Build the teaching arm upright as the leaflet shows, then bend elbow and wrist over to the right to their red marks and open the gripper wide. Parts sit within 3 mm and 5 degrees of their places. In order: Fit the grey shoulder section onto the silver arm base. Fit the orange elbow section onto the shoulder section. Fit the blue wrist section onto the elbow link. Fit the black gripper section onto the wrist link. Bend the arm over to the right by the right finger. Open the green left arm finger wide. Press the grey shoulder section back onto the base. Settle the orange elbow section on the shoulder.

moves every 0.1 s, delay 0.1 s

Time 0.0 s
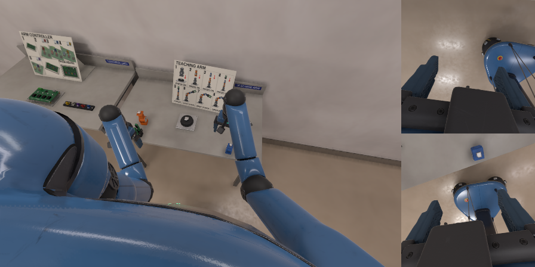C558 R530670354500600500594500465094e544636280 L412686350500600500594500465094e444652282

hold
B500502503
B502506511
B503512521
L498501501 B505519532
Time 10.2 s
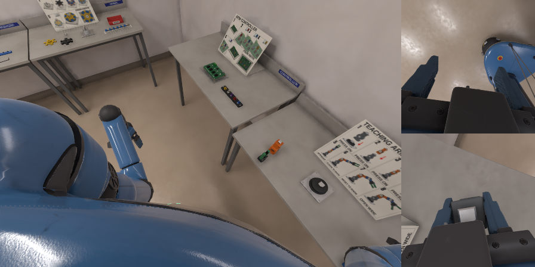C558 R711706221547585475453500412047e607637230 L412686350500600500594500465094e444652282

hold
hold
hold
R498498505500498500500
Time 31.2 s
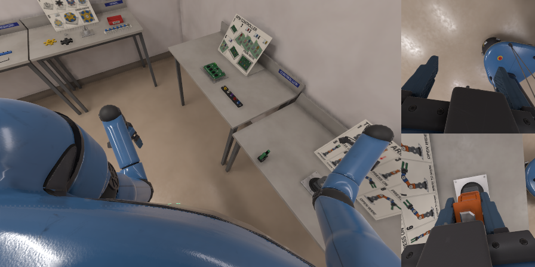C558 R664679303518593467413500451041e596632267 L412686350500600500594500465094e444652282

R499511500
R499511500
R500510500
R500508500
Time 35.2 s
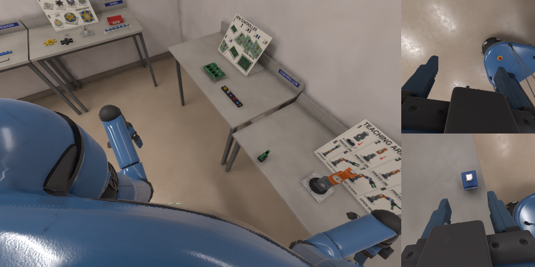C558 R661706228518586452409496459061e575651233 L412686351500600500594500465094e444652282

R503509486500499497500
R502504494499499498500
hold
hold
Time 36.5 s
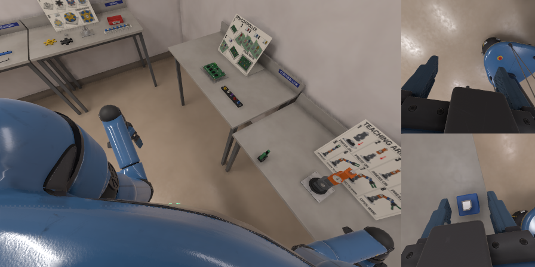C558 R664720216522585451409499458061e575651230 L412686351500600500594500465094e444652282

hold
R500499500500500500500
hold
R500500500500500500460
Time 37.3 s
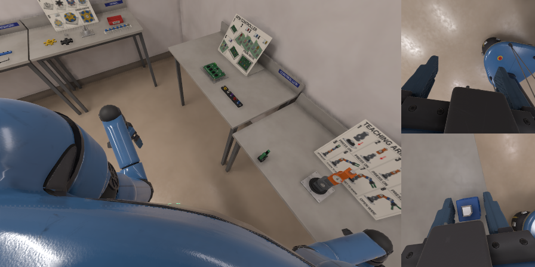C558 R665722215523585452410500457041e575651230 L412686351500600500594500465094e444652282

R500500500500500500464
R500498500
R500493501
R500487503
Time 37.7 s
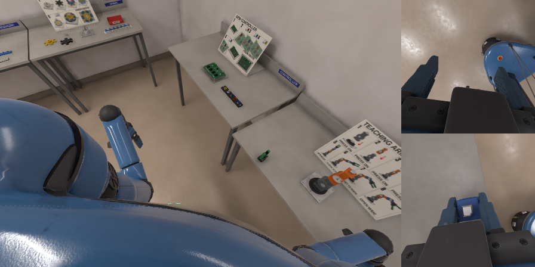C558 R665721215523585452410500457035e575651230 L412686351500600500594500465094e444652282

R500479510
R499474517
R499480517
R500489513
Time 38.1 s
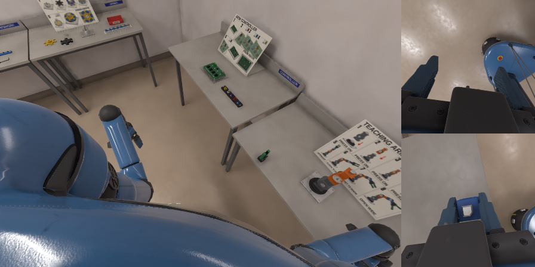C558 R665712221523585452410501457035e574652231 L412686351500600500594500465094e444652282

R501495507
hold
hold
hold
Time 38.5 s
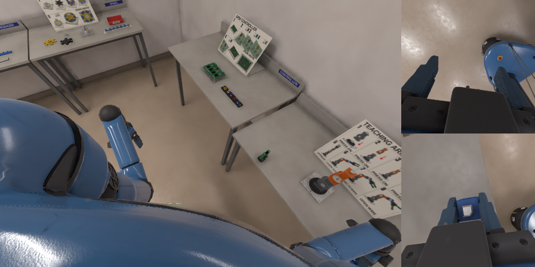C558 R665711223523585452410500457035e574652232 L412686350500600500594500465094e444652282

R501496504500498501500
R502492510500495501500
R503486519500490501500
R504480527501485502500
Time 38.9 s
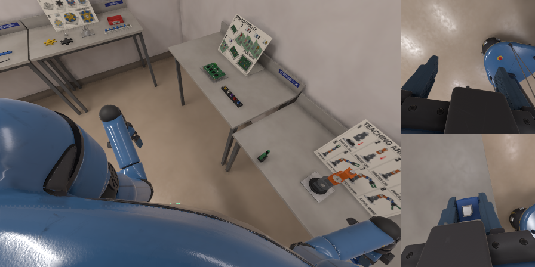C558 R665708226524585453412499453035e574652232 L412686351500600500594500465094e444652282

R504473535501480502500
R504467542501476501500
R503462544500475501500
R503458543500475501500
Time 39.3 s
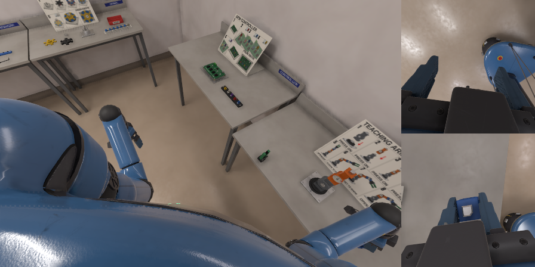C558 R667695243536586464432498427035e572652234 L412686351500600500594500465094e444652282

R503456544501475500500
R502455546501475499500
R501455546501474499500
R501456545501474500500
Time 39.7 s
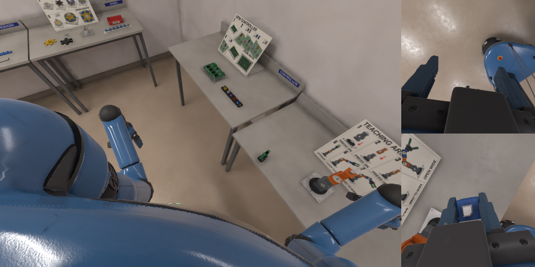C558 R668676262547586481464499407035e574651237 L412686351500600500594500465094e444652282

R502458545501473500500
R501462546501473499500
R499468545501474499500
R497475544500475500500
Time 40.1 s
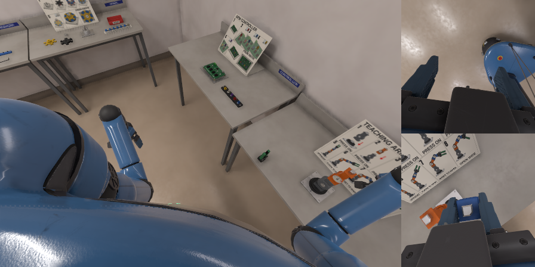C558 R668658282552586502504500400035e580649243 L412686351500600500594500465094e444652282

R495481542500477500500
R493486538500480499500
R493491533501483499500
R494496527501485500500
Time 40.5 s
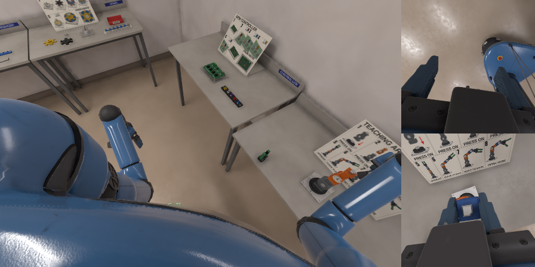C558 R666651300549585519537499407035e584646249 L412686350500600500594500465094e444652282

R496503518500490500500
R498508509500495500500
R499509503
R499506500
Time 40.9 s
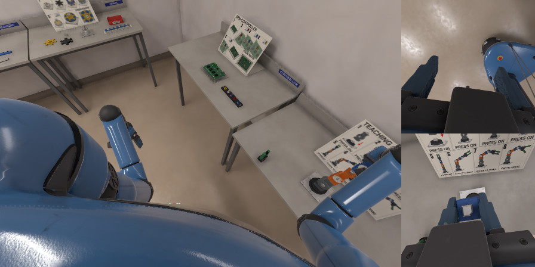C558 R665653307546585525549500413035e585645251 L412686350500600500594500465094e444652282

R500502499
hold
R500500499
hold
R500501500
R500505500
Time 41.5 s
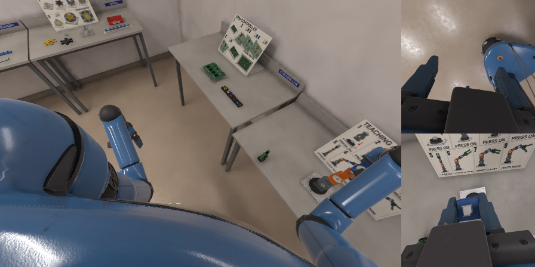C558 R665654307546585525548500412035e584645250 L412686350500600500594500465094e444652282

R499509500500499499500
R498510500
R499509501
R499509501
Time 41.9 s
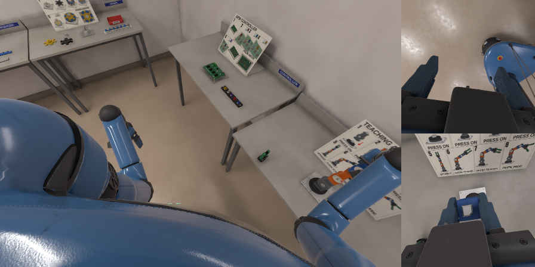C558 R664657307546585525549499413035e582646249 L412686350500600500594500465094e444652282

R499511501
R499510501
R499507501
R499507501
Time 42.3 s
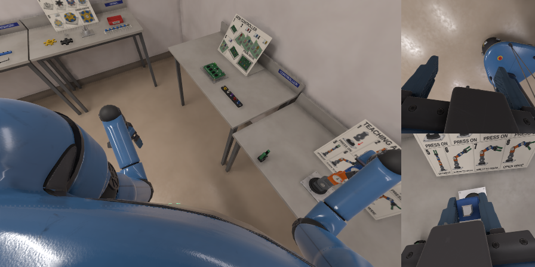C558 R665661307547585525549499413035e581647249 L412686351500600500594500465094e444652282

hold
hold
R499502501
R498499501
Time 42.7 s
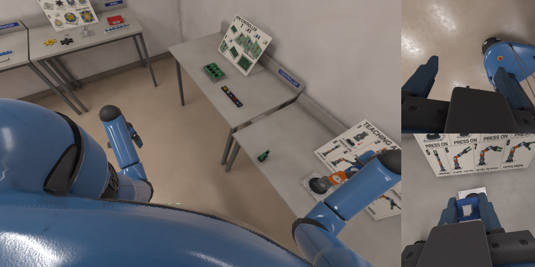C558 R665661307547585525549499413035e581647249 L412686351500600500594500465094e444652282

R498498501
hold
hold
R498497501501500501540
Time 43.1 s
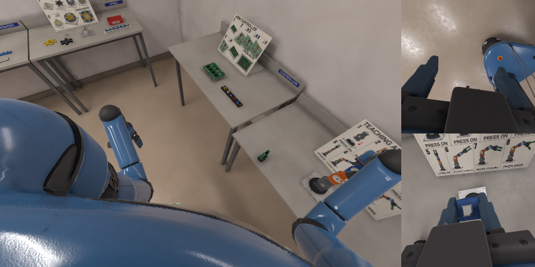C558 R664661307547585525549499413035e581647248 L412686351500600500594500465094e444652282

R498498501501500501540
R498497501500500500540
R498497501500500500540
R499498500500500500529
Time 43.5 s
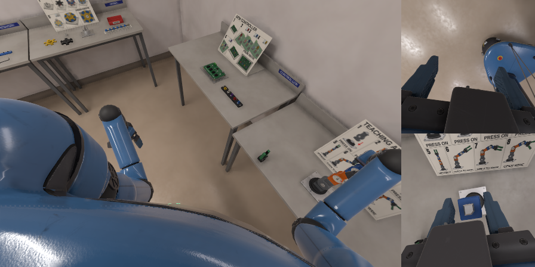C558 R664660307547585525549499413056e581647248 L412686351500600500594500465094e444652282

hold
hold
hold
hold
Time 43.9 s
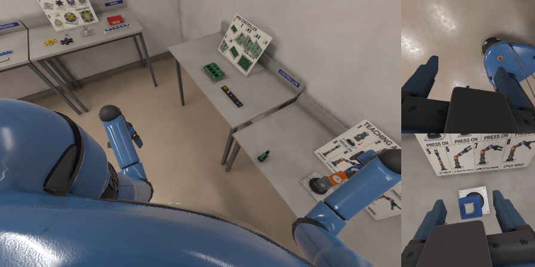C558 R664660307546585525549499413078e581647249 L412686351500600500594500465094e444652282

R497495499
R494489497
R487481494500498500500
R478477493500494500500
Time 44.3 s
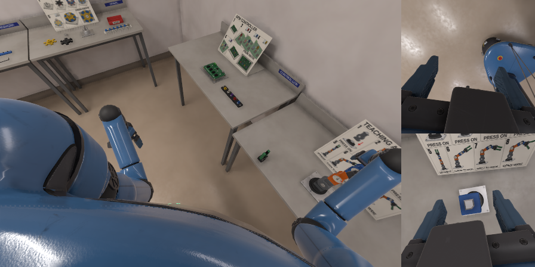C558 R662657306546585525549499413078e581647248 L412686350500600500594500465094e444652282

R467490497499486501500
R458507502497478501500
R457521508497473501500
R459530514498470501500
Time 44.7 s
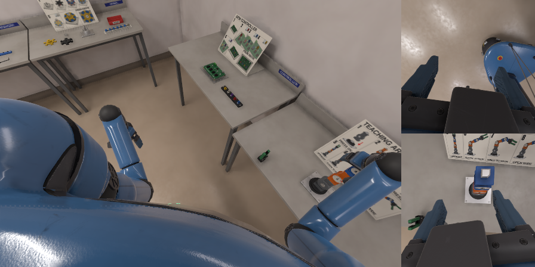C558 R647655306538586534569497428078e575650245 L412686351500600500594500465094e444652282

R459535521499469501500
R460537525500469501500
R462541528501469502500
R465546528501470502500
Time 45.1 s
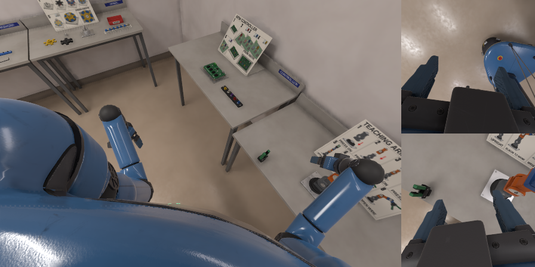C558 R629671316518587546594498467078e567652239 L412686351500600500594500465094e444652282

R464547528501470502500
R464545528501470502500
R465543527501470502500
R466541524501471501500
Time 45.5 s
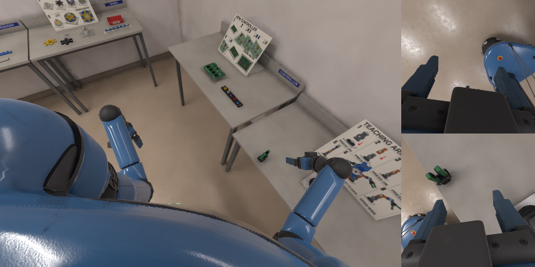C558 R614691328493587550599501513078e565653240 L412686351500600500594500465094e444652282

R468535520502474500500
R472529515503479500500
R481520509502486501500
R488512504501491500500
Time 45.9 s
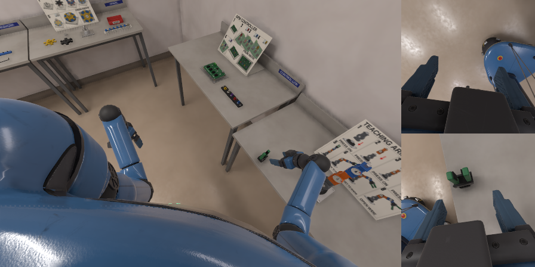C558 R601706336475585546588500547078e567651245 L412686350500600500594500465094e444652282

R494505502501496500500
hold
hold
R501499500
hold
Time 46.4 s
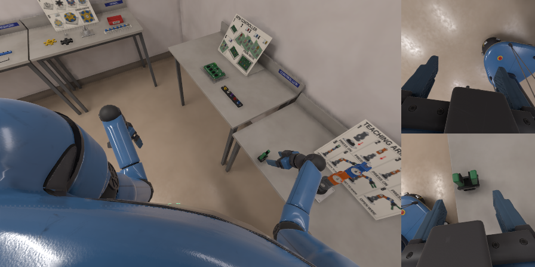C558 R599708337473585546586500551078e568651246 L412686351500600500594500465094e444652282

hold
R499504501
R497509504
R494518507
R492526510
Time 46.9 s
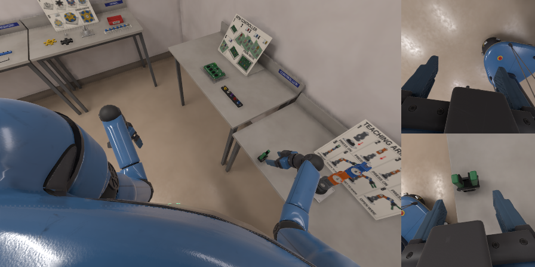C558 R598711339473585546586500551078e568651247 L412686351500600500594500465094e444652282

R490531513
R489531516500501500500
R489529516
R491525515
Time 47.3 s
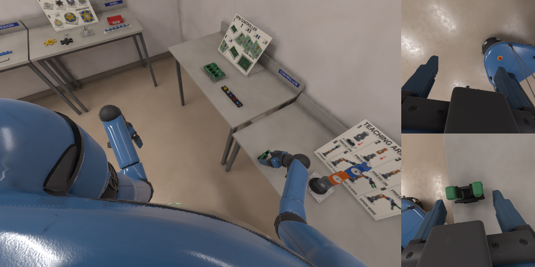C558 R593724345472585546586501551078e570649253 L412686350500600500594500465094e444652282

R494518511
R496510507
R498504503
R500501501
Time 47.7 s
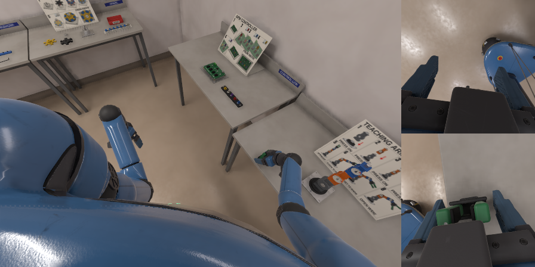C558 R591731349473585546586500551078e572646260 L412686350500600500594500465094e444652282

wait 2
R500500499500500500460
R500500499500500500460
R500499500500500500460
hold
R500500500500500500460
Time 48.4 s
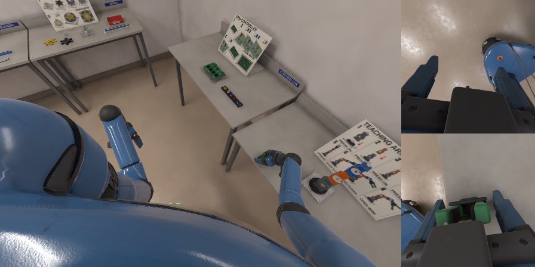C558 R591731349473585546586500551071e572646260 L412686350500600500594500465094e444652282

R500500500500500500460
R500499500500500499490
R501494500500500500490
R503487499500500500490
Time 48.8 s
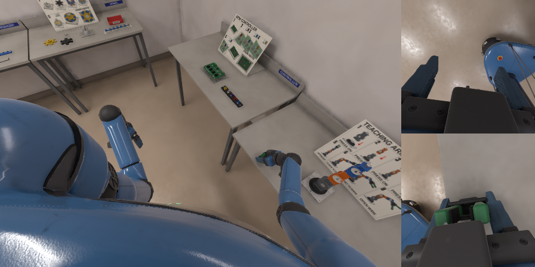C558 R591731349473585546586500551057e572646260 L412686351500600500594500465094e444652282

R509478495
R514473491
R515479492
R512489494
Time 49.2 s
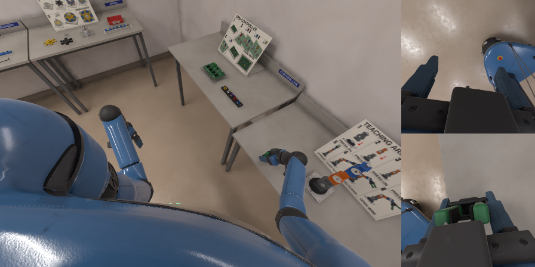C558 R595723347474585546586500551057e571648255 L412686350500600500594500465094e444652282

R507496497
R502499499
hold
hold
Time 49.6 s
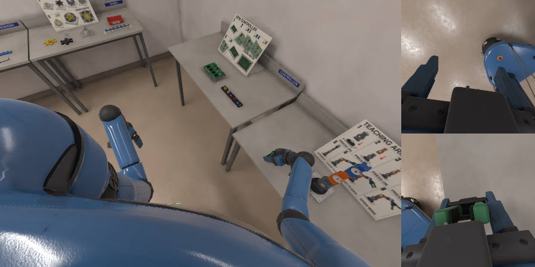C558 R598720346473585546586500551057e571648254 L412686350500600500594500465094e444652282

hold
hold
R505495499500502500500
R510489497499505501500
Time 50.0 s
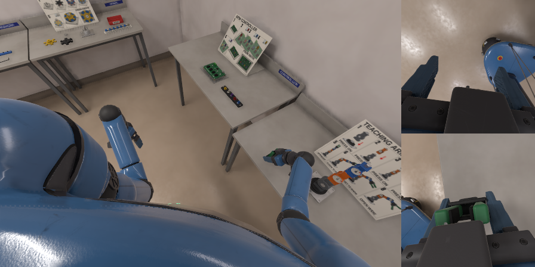C558 R598720346473585546586500551057e572648255 L412686351500600500594500465094e444652282

R517482494499509501500
R524475491498513501500
R531464486498518501500
R533456482498520500500
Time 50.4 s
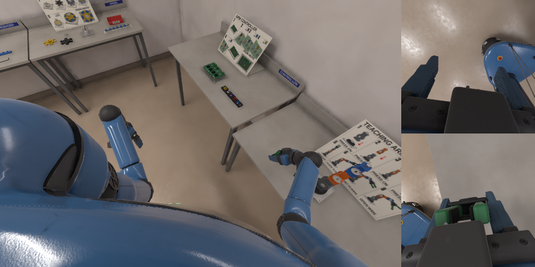C558 R605712343478585547592502539057e571649251 L412686350500600500594500465094e444652282

R534453481497521500500
R535452482497522499500
R535449485498522498500
R535446487499522497500
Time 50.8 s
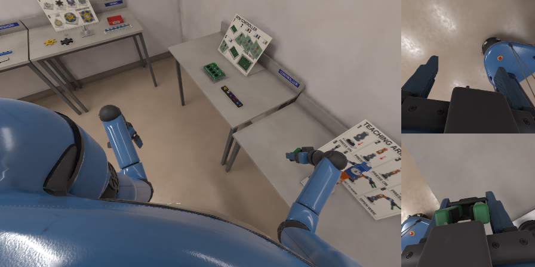C558 R620692335494587549600502507057e571650247 L412686351500600500594500465094e444652282

R536445487499523496500
R537445486499524497500
R537445485500525497500
R536447484500526497500
